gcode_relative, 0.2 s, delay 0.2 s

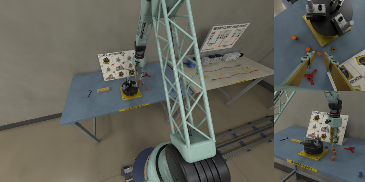R 831 -39 84, -1 2 -100, 64 77 1, 42. Camera 56 190 745, 65 -17 -74, -26 -97 0

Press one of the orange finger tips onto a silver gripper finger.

G91 G1 X0.0 Y-0.6 Z-4.5
